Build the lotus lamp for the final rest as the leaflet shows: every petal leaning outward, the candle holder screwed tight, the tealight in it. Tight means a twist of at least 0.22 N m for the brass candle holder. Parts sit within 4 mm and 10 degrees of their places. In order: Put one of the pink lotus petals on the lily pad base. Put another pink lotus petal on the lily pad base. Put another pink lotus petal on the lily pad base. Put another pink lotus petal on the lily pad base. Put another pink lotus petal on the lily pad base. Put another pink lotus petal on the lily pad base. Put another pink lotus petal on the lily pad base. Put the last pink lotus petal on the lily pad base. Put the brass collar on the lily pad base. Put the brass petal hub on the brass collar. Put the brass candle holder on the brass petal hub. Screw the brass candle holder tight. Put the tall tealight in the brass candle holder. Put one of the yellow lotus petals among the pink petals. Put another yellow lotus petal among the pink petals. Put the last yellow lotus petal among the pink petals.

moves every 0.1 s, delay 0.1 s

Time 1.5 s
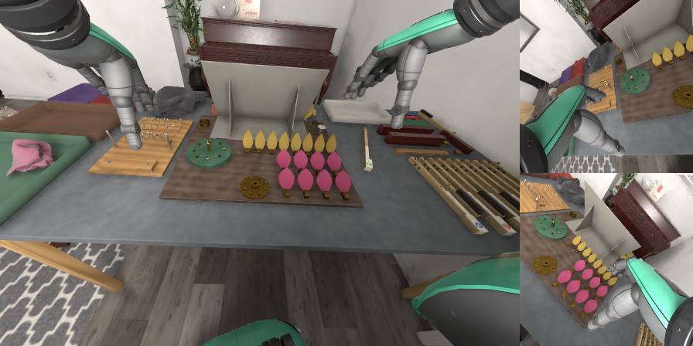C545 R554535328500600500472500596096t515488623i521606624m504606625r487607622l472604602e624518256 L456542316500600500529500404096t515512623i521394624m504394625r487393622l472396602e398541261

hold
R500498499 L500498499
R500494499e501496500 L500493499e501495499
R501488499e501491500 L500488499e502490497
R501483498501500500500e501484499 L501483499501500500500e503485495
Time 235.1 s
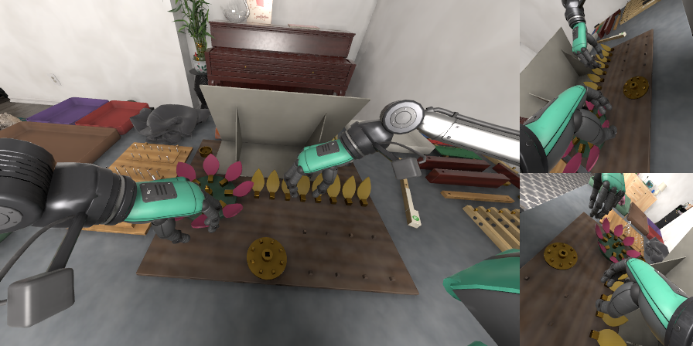C545 R533583316500600500401500513033t515523625i524571626m506571625r490540566l479540559e624536265 L480581289507600505415509448031t515476625i524430626m506430625r490460566l478462560e384559236

L545506498498507503500
L544509498499506503500
L543510499499506502500
L538514500500505501500
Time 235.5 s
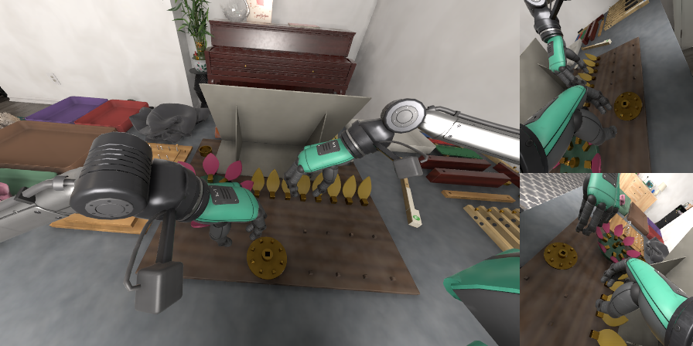C545 R533582316500600500401500513033t515523625i524571626m506571625r490540566l479540559e624536265 L501584288501600501409502459031t515476625i524430626m506430625r490460566l478462560e403563259

L528520500500503501500
L516523499
L506520499
L501513499
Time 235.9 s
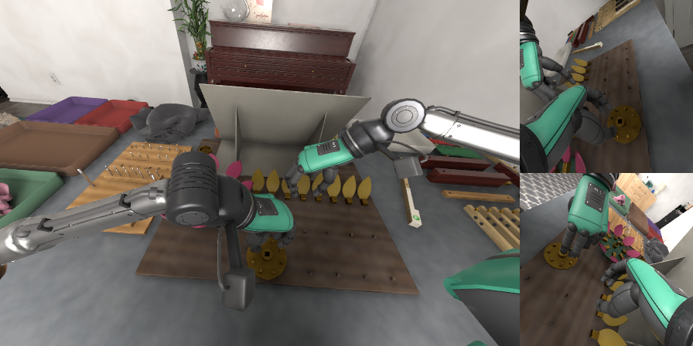C545 R533582316500600500401500513033t515523625i524571626m506571625r490540566l479540559e624536265 L512593287500600500407499463031t515476625i524430626m506430625r490460566l478462560e409567263

L499506499
L499502500500501500500
L500500500
hold
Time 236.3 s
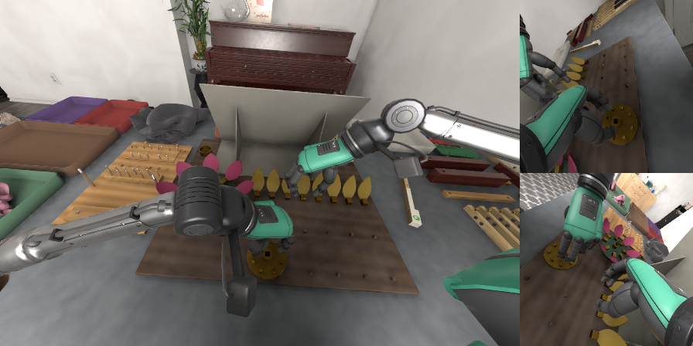C545 R533582316500600500401500513033t515523625i524571626m506571625r490540566l479540559e624536265 L512596287500600500407500463031t515476625i524430626m506430625r490460566l478462560e409568262

hold
L499502500
L499506500
L499510500
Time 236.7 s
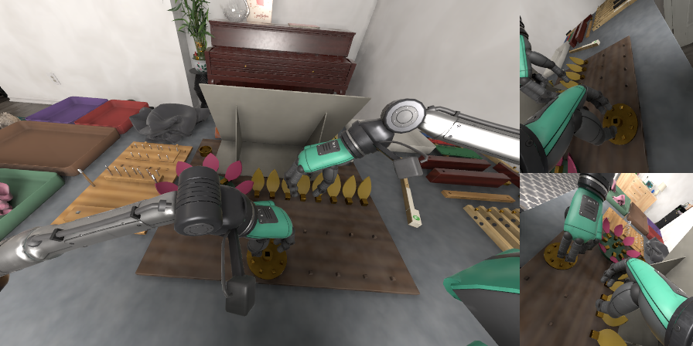C545 R533582316500600500401500513033t515523625i524571626m506571625r490540566l479540559e624536265 L512596287500600500407500464031t515476625i524430626m506430625r490460566l478462560e409568262

L499513500
L499512500
L499510500
L499507499
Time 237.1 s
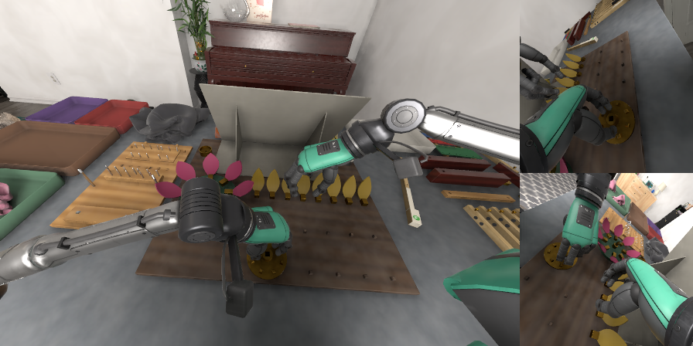C545 R533582316500600500401500513033t515523625i524571626m506571625r490540566l479540559e624536265 L511601287500600500407500463031t515476625i524430626m506430625r490460566l478462560e408570260

L500505499
hold
hold
Lt500501500
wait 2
L499501500
Lt500502500
hold
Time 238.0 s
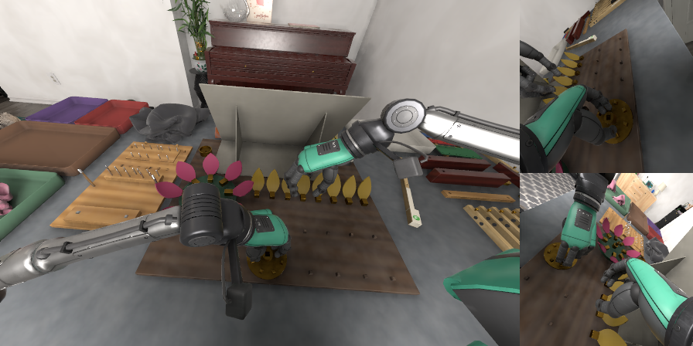C545 R533582316500600500401500513033t515523625i524571626m506571625r490540566l479540559e624536265 L511604287500600500407500464030t515475624i524430626m506430625r490460566l478462560e408571259

hold
Lt500497500i500506500m500505500
hold
Lt500496500i500506500m500505500
Lt500496500m500505500
Li500501499m500504500
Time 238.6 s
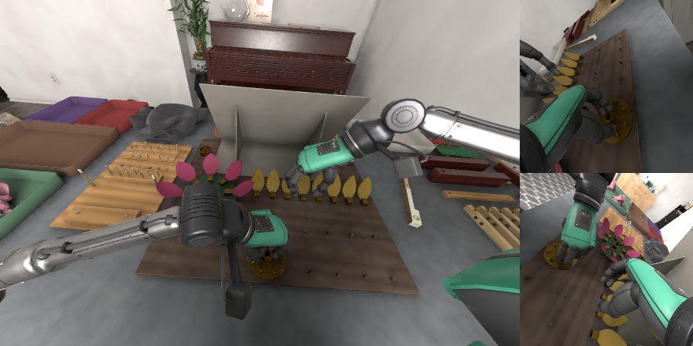C545 R533582316500600500401500513033t515523625i524571626m506571625r490540566l479540559e624536265 L511604287500600500407500464023t515472624i524435626m506435625r490460566l478462560e408571259

Lt500497500
Lt500495499i499505499m500503499l501499500
Lt501484495i499511497m500509496r500499498l501499498
Lt502478492i498514496m500511494r500500497
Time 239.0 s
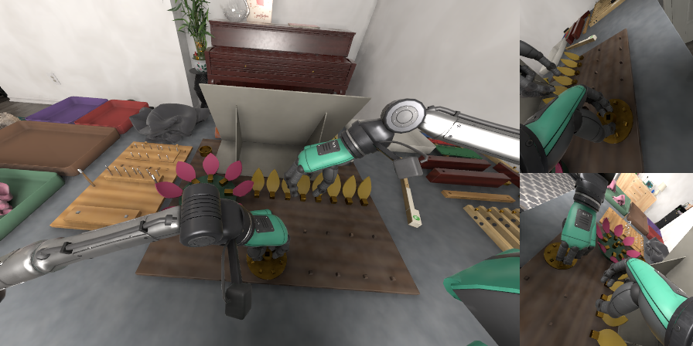C545 R533582316500600500401500513033t515523625i524571626m506571625r490540566l479540559e624536265 L511604287500600500407500464018t515470624i524436625m506437626r490460566l479461559e408571259

Lt502480493i498512496m500510495r500500497l501500497
Lt502482494i498511497r500500497
Lm499509496r500500497l500500498
Lt502483494r500500497l500500498
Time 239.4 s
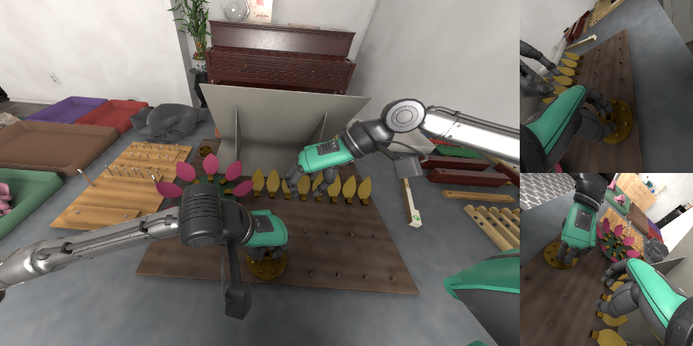C545 R533582316500600500401500513033t515523625i524571626m506571625r490540566l479540559e624536265 L511604287500600500407500464016t515469624i524437625m506438625r490460562l479461556e408571259

Lt502484495i498510497m499508497r500500497l500500498
Lt502485495i498509497m500507497r500500497l500499498
L500498500l500499498
L500496500r500499498l500499498
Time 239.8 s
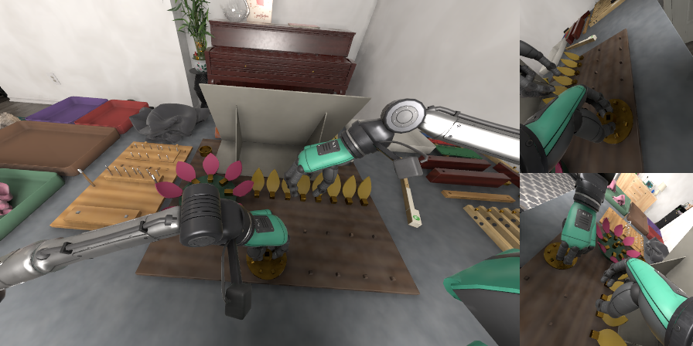C545 R533582316500600500401500513033t515523625i524571626m506571625r490540566l479540559e624536265 L511604287500600500407500464016t515469624i524437625m506439625r491460558l479460553e408571259

L501494500l500499498
L501492500t502483494i499510497m500508497
L500492499t502481494i499511497r499499499l500499499
L500492499m500509496
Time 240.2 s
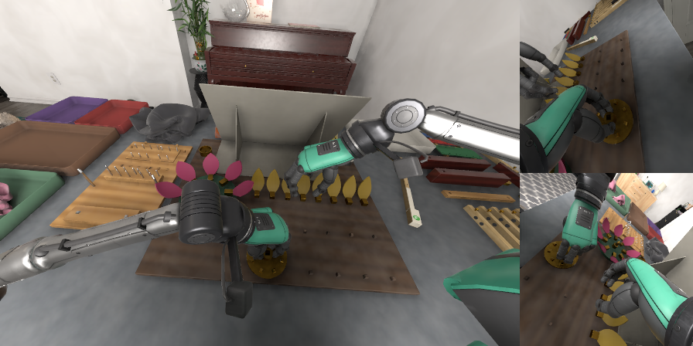C545 R533582316500600500401500513033t515523625i524571626m506571625r490540566l479540559e624536265 L511602287500600500407500463016t515469624i524437626m506439625r491459557l478459551e408571260

L500494500r499499499
Lt502483494m500508496r500498499
Lt502484495i498510497m499507497
Lt502485495i498509497
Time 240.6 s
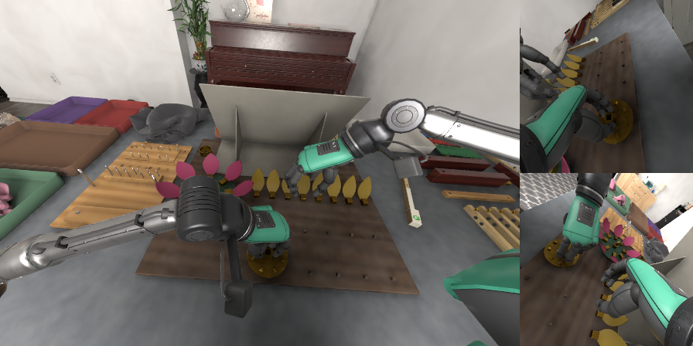C545 R533582316500600500401500513033t515523625i524571626m506571625r490540566l479540559e624536265 L511600287500600500407500464016t515469624i525438626m507439625r490457556l478458551e408570260

hold
L500496500t501486496m500506498
L499491501
L498485502
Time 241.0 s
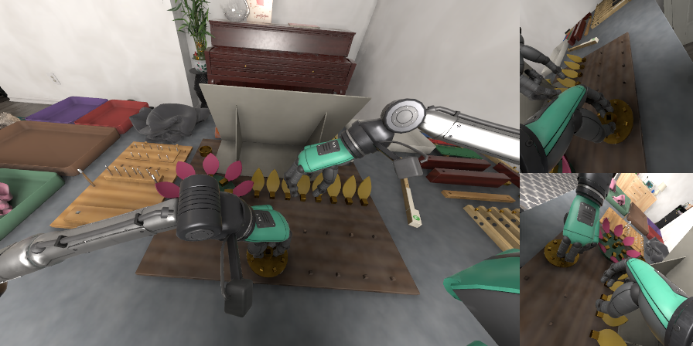C545 R533582316500600500401500513033t515523625i524571626m506571625r490540566l479540559e624536265 L511599287500600500407500464016t515469624i525437626m506439625r490457556l478458551e408570260

L497480502e498488504
L496478503e497487504
L495478505t501487496i498508498m500505498e497489504
L492481506500499500500
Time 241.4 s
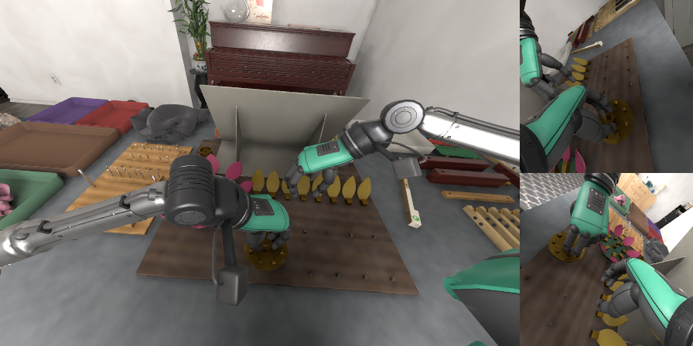C545 R533583316500600500401500513033t515523625i524571626m506571625r490540566l479540559e624536265 L509590289500600500407500464016t515469624i524437626m506439625r490457556l478458551e407565263

L488483510500498500500
L485487512
L484489515499499500500
L483492516499498500500t501488496m500504498
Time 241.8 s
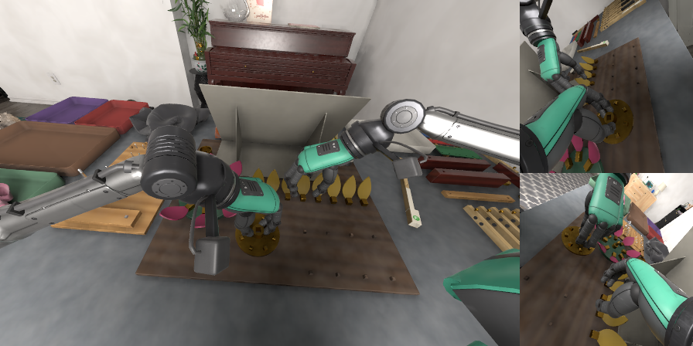C545 R533583316500600500401500513033t515523625i524571626m506571625r490540566l479540559e624536265 L503585295500600500408500462016t515469624i524437626m506439625r490457556l478458551e404562262

L483495516
L483497516500499500500t501489497i498508497
L484498517500499500500t501487496m500505498
L484499517500499500500t501486496i498509497m500506498
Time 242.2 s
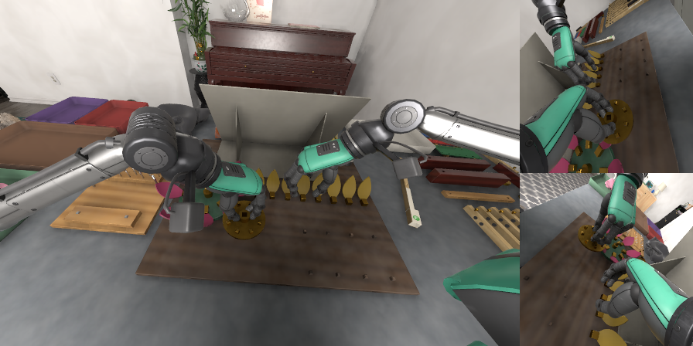C545 R533583316500600500401500513033t515523625i524571626m506571625r490540566l479540559e624536265 L497583301500600499408500460016t515469624i524437626m506439625r490457556l478458551e402561260

L484498517500499500500t501484495i499510497
L484497516500498500500t502483494m500507497
L483498516
L482498516500499500500t501484495i498510497
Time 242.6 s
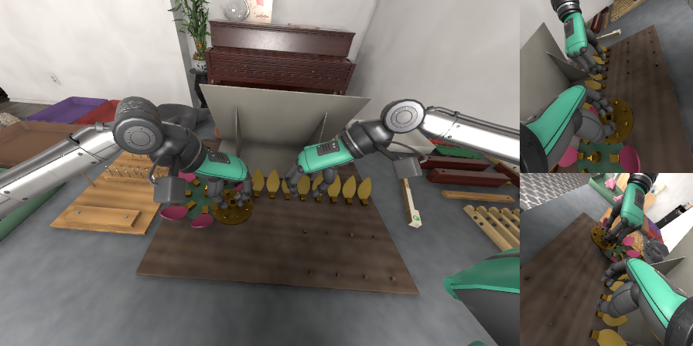C545 R533583316500600500401500513033t515523625i524571626m506571625r490540566l479540559e624536265 L489583309500600499409500458015t516469624i525437626m506439625r490457556l478458551e399561258

L482499515500499500500
L483499516500499500500
L484499516500499500500
L484499517500499500500t501485496m500506498e497495499
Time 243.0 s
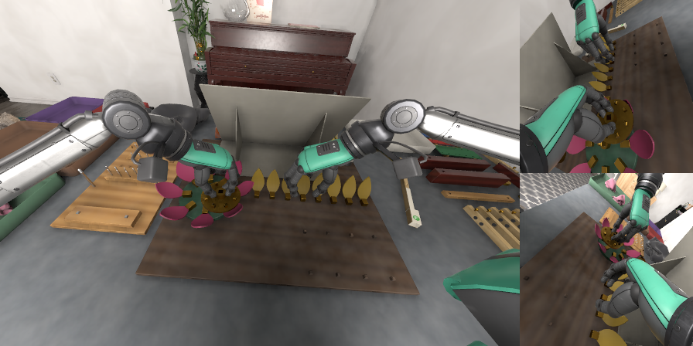C545 R533583316500600500401500513033t515523625i524571626m506571625r490540566l479540559e624536265 L482583315501600499410500457016t515469624i524437626m506439625r490457556l478458551e398560257

L484499516500498500500
L484500516i498509497m500505498
L485501517t501487496
L486503516t501488496i498508497
